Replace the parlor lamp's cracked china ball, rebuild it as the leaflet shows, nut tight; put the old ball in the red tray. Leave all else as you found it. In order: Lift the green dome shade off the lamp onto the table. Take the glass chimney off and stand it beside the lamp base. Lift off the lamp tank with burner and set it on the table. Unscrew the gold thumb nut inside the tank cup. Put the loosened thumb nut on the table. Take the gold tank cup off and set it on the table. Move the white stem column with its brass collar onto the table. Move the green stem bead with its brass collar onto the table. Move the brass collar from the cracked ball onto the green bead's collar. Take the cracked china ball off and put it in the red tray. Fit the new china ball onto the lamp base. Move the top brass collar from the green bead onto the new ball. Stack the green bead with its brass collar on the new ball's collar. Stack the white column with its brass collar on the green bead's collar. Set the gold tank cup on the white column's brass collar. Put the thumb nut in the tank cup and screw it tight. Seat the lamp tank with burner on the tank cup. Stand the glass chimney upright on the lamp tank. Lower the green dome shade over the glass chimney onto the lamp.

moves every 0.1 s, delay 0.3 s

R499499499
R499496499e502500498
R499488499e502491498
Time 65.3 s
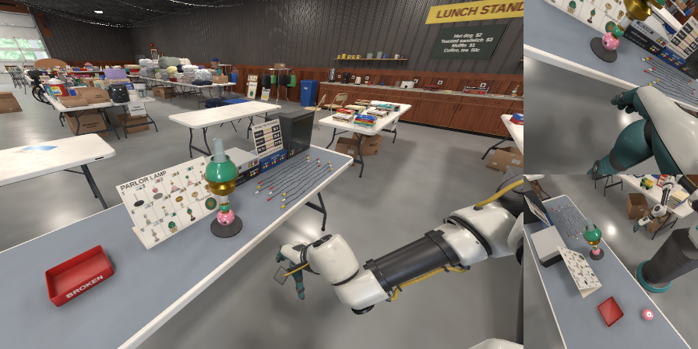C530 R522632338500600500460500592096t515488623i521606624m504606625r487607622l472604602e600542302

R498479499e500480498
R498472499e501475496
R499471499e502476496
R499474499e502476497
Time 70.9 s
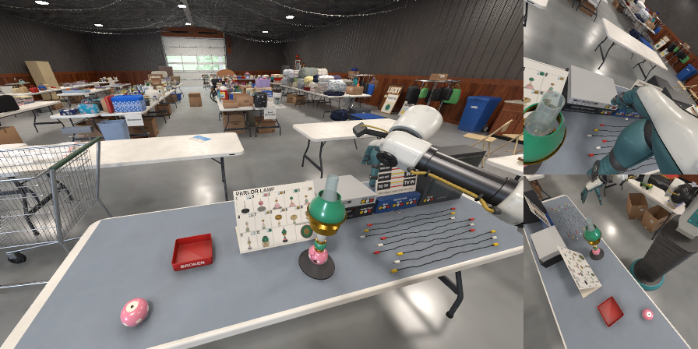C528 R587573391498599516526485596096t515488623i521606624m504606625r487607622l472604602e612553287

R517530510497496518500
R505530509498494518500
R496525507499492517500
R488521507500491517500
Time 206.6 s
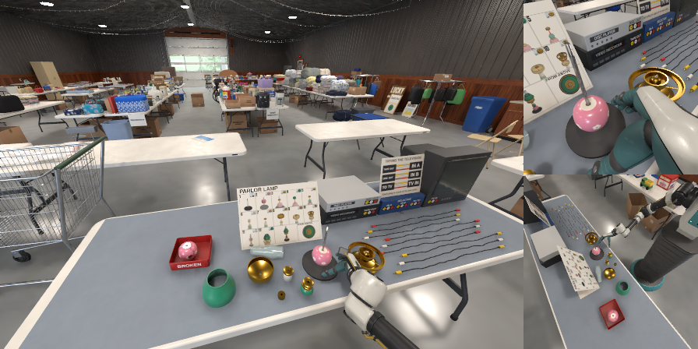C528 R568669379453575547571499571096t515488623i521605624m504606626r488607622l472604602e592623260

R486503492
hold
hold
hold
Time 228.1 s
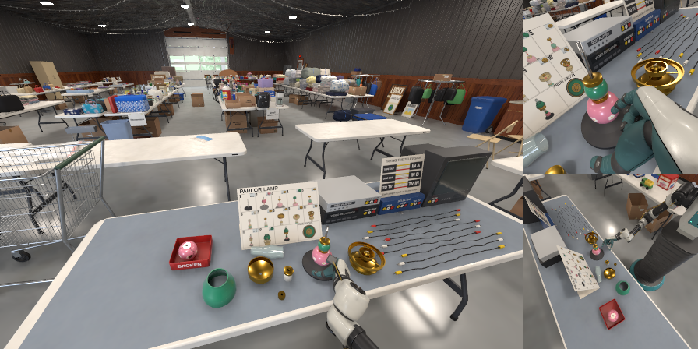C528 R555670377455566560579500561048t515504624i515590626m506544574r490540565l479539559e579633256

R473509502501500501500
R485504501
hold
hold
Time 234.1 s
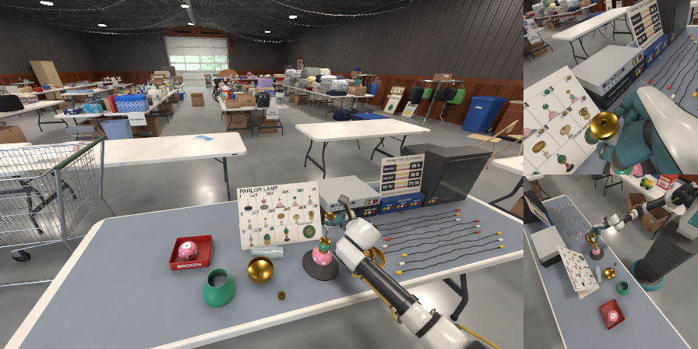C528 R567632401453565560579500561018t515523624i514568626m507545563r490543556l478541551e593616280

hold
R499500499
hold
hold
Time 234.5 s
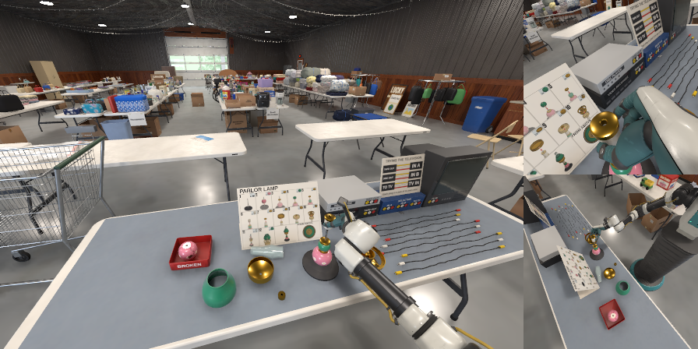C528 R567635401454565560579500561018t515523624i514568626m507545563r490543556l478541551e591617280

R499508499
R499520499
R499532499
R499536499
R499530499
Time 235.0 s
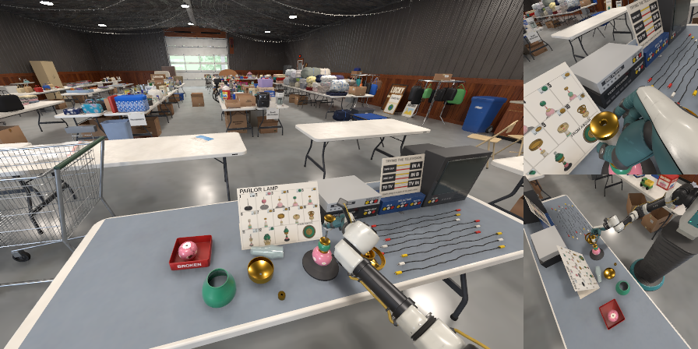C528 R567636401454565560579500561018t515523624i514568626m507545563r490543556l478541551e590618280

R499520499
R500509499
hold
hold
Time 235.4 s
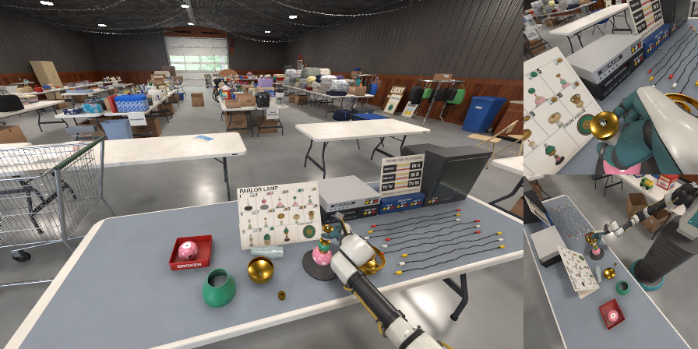C528 R567650401454566560579500561018t515523624i514568626m507545563r490543556l478541551e584624277

hold
R500498499t501513497i502487496
R500498498t501504499i501495499
R500497498t500499500i500501500
R501496496t500497500i500503500
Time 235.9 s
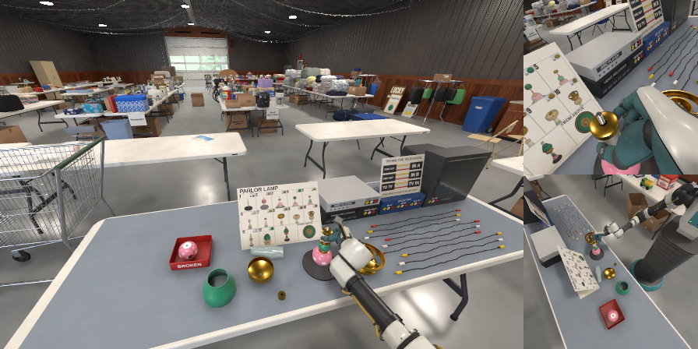C528 R567652401454565560579500561018t515523624i515568626m507545563r490543556l478541551e583625277

R506490491t500495500i500505500
R510482486t500486500i500516500m500499505r500498504l500499504
R511471485500496498500t500489500i500513500m500499506l500499503
R508463488500492496500t500494500i500507499m500500506r500498507l501498505
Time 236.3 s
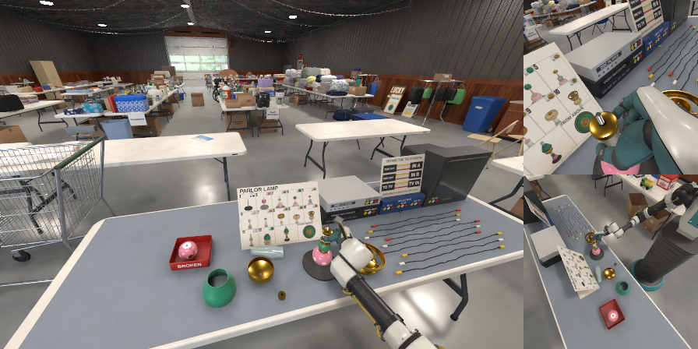C528 R568652401454566560579500561021t515521624i515570626m507545563r490543556l478541551e584625277

R503457493501487493500m500500506r500500504l500500503
R495457497501484492500m499500505r500500504l500500503
R483465499500482490500r500500502l500500503
R473475499500482490500m500500502r500500502l500500502
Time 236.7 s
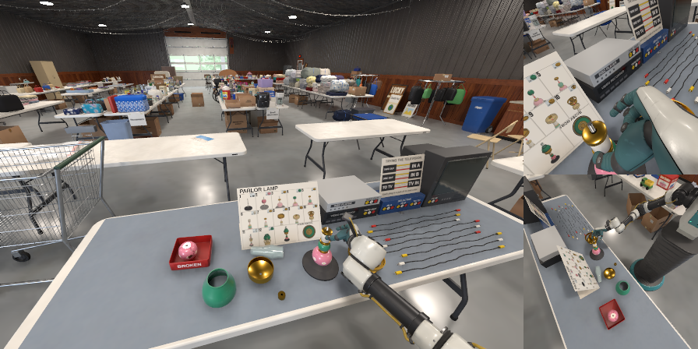C528 R572643396453567558576498565039t515510624i515584625m507544569r490541560l478540554e598614274

R463485498500482490500r500500502
R456492497501482490500l501500501
R450497497501482491500r500499501
R449498497501482490500
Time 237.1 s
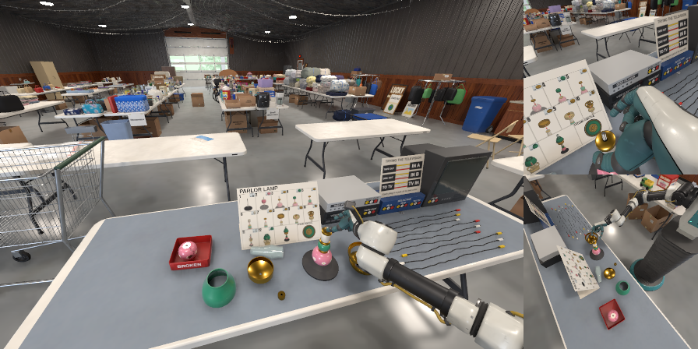C528 R566630395449572547559489580039t515510624i515583625m506544574r490541564l478540558e608596278

R449498496501481490500l500499501
R450498496501481490500
R450498496500482490500
R450498496500482489500
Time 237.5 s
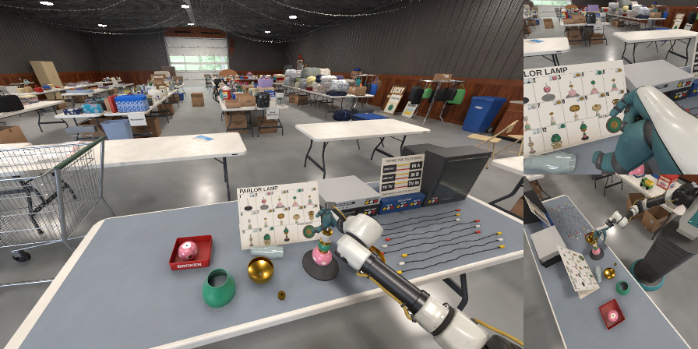C528 R549628393449578536536482591038t515510624i515583625m506544574r490540566l479540559e596612280

R449497496501482489500
R450498496501482490500
R452499496501482490500
R454502496501482490500
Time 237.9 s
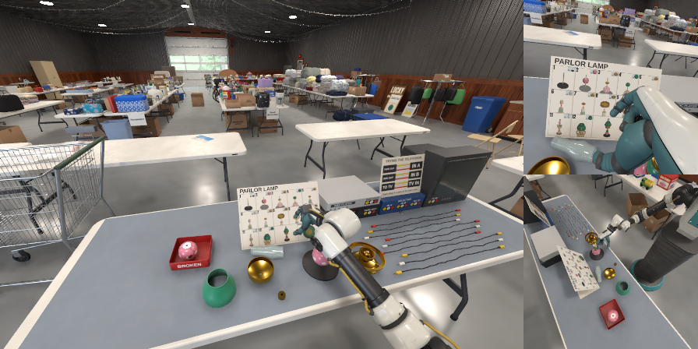C528 R530628391453585524510478597038t515510624i515583625m506544574r490540566l478539560e577624286

R459507496501482490500
R465513496501482490500
R474521497501482490500
R480527498501482491500
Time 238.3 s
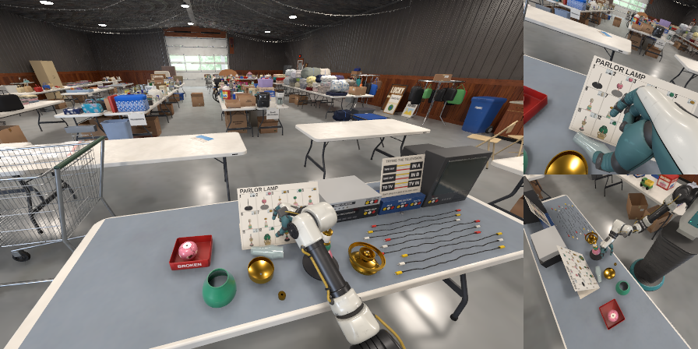C528 R511629390460591514483478596038t515510624i515583625m506544574r490540566l478539560e556630292

R488535498500482491500
R493540498501482490500
R497545499501482490500
R497546499501483490500
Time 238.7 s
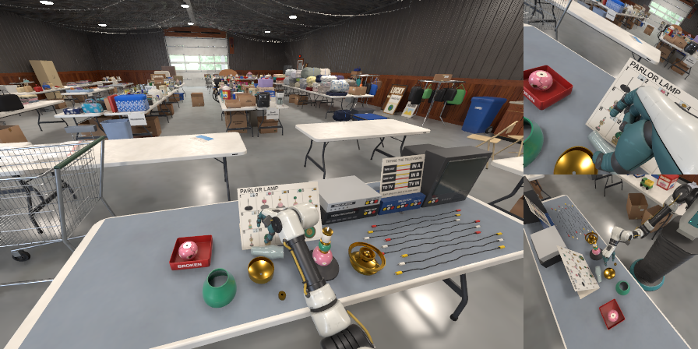C528 R500637389470595506457481588038t515510624i515583625m506544574r490540566l478539560e544630295

R498547499501483490500
R498546499501482490500
R498545499501482491500
R498542499501483491500
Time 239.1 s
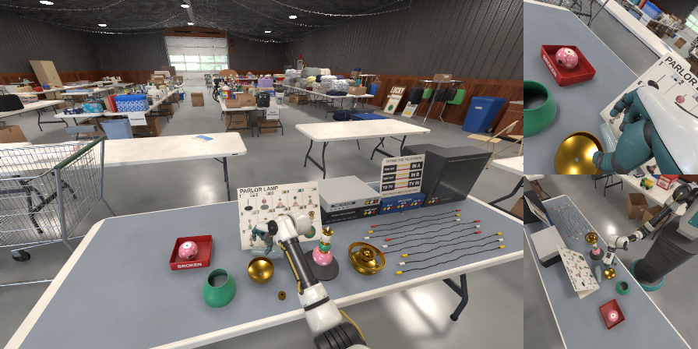C528 R499655389482598501435487575038t515510624i515583625m506544574r490540566l478539560e540630296

R498534498501487493500
R499523499501491495500
R499511498501495497500
R500503498
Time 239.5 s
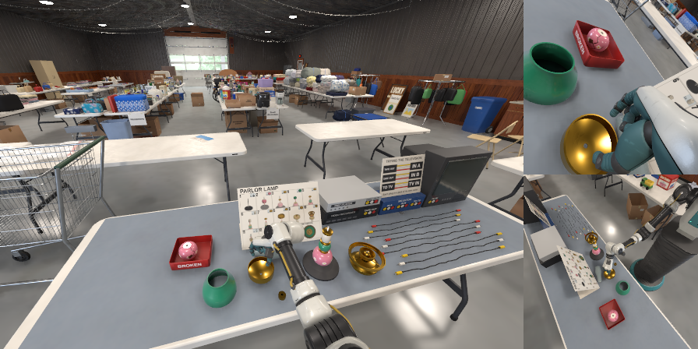C528 R499672388493600499420495559038t515510624i515583625m506544574r490540566l478539560e536627299

hold
hold
hold
Rt500499500i500503500m500500501
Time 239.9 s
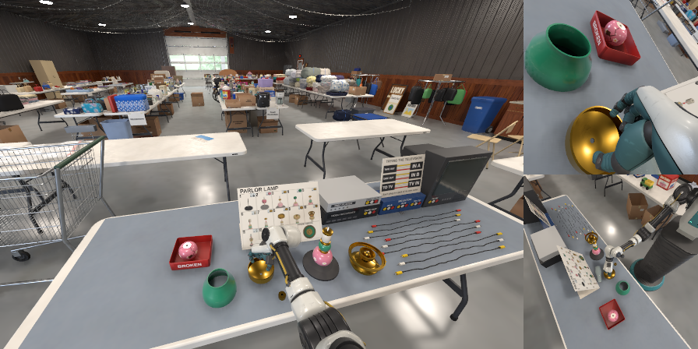C528 R499680388500600499413500550038t515510624i515583625m506544574r490540566l478539560e533626300

Rt500488501i501515498m499503511r500500504l501500501
Rt499472496i503531492m498527534r498509529l501500515
Rt499463488i505536487m497564538r496544548l497521540
Rt499467483i505530485m499578520r493580535l490561539
Ri504517489m500555500r499574510l490583506
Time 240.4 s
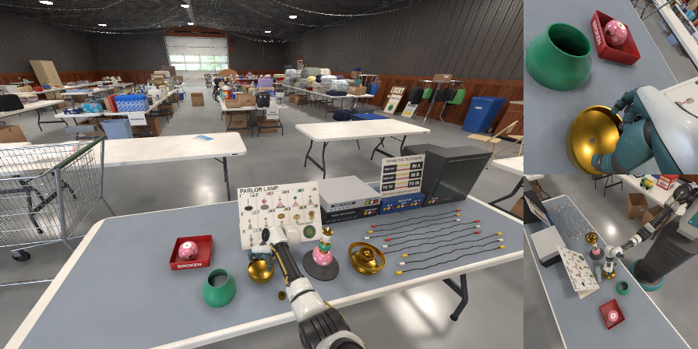C528 R499681388500600500413500550052t515503625i515593624m506545582r490540569l479539561e533626301

R499498499t501492492m500525493r502548490l492561486
Rt501498496m500510495r503520491l499528481
Rl501508491
R500504499t500504504i500495504m500497503r501496504l504497504
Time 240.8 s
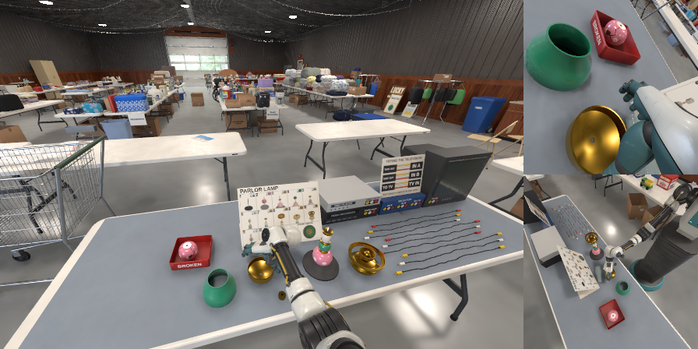C528 R499681388500600499413500550096t514466610i520627609m504620613r485611614l470596604e533626301

R500514499m500496504l502495505
R499522498i500496504m500496504r500493505l501496504
R499524498t500503503i500496504m500496504r500496503
R500519499t500503503i500496504m500496504
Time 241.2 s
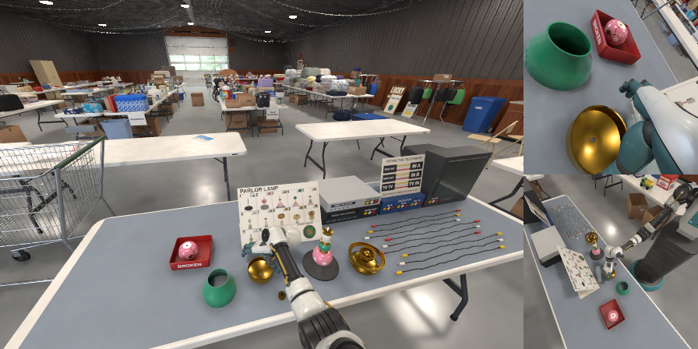C528 R499682388500600500413500550096t515466608i521627609m504627610r488628608l471620589e533626301

Rt500504503
R500501499t500501500i500498501m500499500
Rt500504502i500496502m500497501
Rt500500499i500499500m500499500
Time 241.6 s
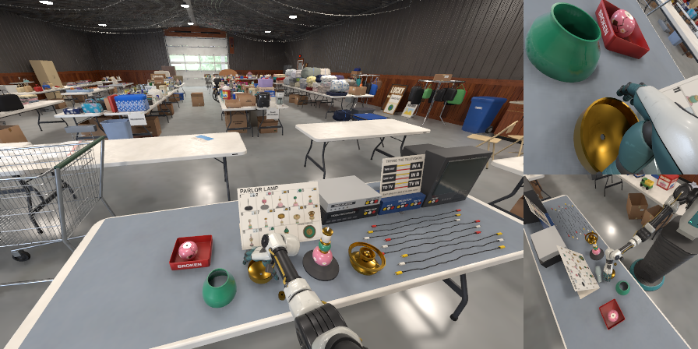C528 R499691388500600499413500550096t515470613i521622614m504622616r488622612l471618591e532624302

Rt500501500i500496503m500496503r500495504l501498503
Rt500502502i500496503m500496504r500494504
Rt502503502m500496503r500494504l500496504
Rt501504503i500495503m500495503r500494504l500495504
Rt500504502i500495503m500494503r500495503l500495504
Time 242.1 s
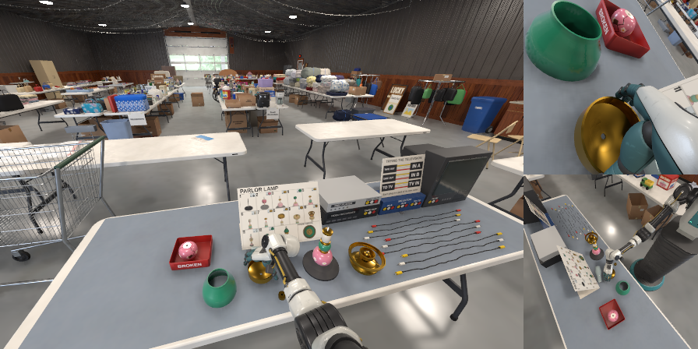C528 R499691388500600500413500550096t513473614i521618617m504619618r488620614l472617592e532624302

Rt500503502m500495503r500494503l500495504
Rt500504502i500496503m500496503r500494503l500495503
Rt500503502i500501500m500496503r500495502l500496503
Rt500503502m500495502r500495501l500495504
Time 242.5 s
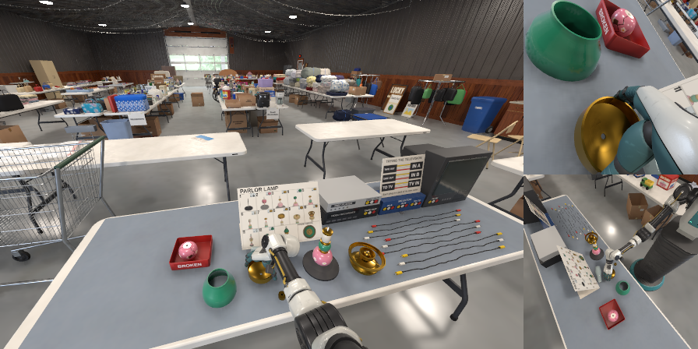C528 R499691388500600499413500550096t515478618i521612621m504612622r488612619l472611598e532624302

R500499498t500498499i500500499m500494501r500496501
Rt500504501i500494502m500498500r500496500l500496502
Rt500509502i500492503m500498500l500498501
Rt500510503i500493503
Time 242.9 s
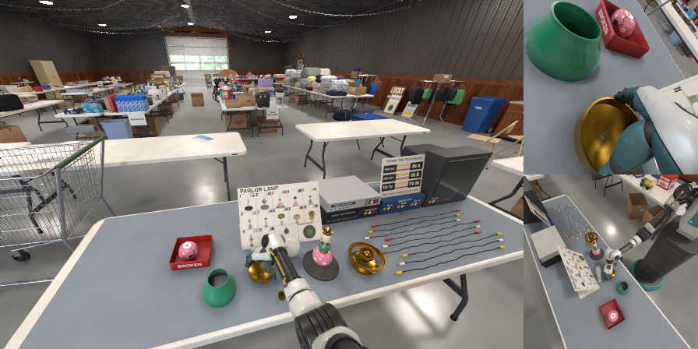C528 R499691388500600500413500550096t515480619i521612621m504609625r488605621l472604602e532624302

Rt499507502m500497501r500498501
Rt499504502m500495501
Rr500497501
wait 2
R500489499
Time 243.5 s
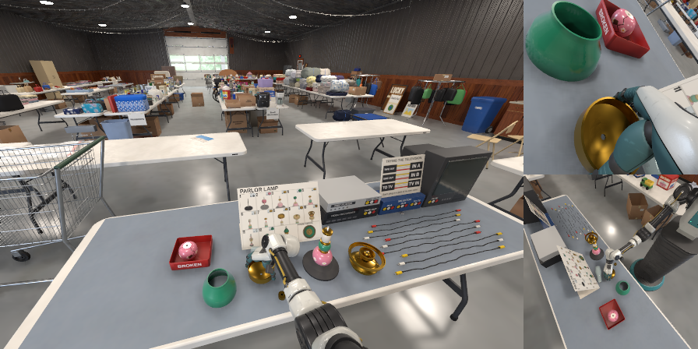C528 R499691388500600500413500550096t516482620i521610622m504608624r488603622l472602604e532624302

R500477499501501500500
R503462498501505500500t497505501
R507455496500509500500
R512455494500514500500
R515460493500517500500
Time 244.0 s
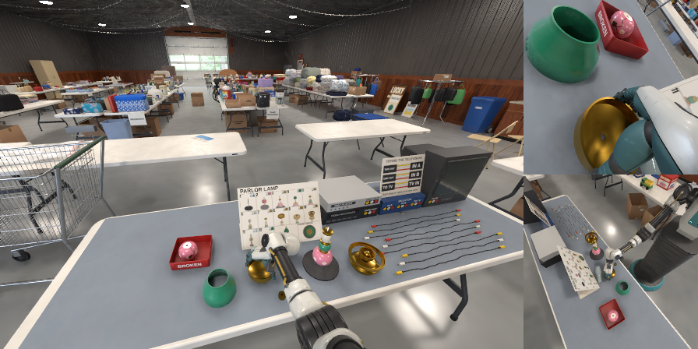C528 R499688388500600500414500550096t516483621i521610622m504609624r488603622l472602604e532625301

R518463493500519500500
R519463494500520500500
R518462493500520500500
R518463493500520500500
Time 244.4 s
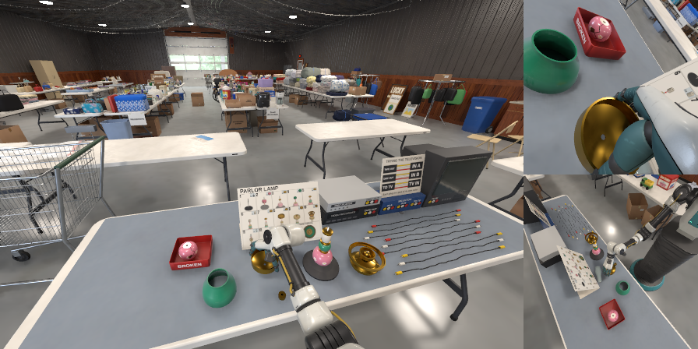C528 R503672387500600500423500564096t515483621i521610622m504609624r488604621l472602604e537630295

R519464494500521500500
R521466496500521500500
R523468499500520500500
R525471501500520499500
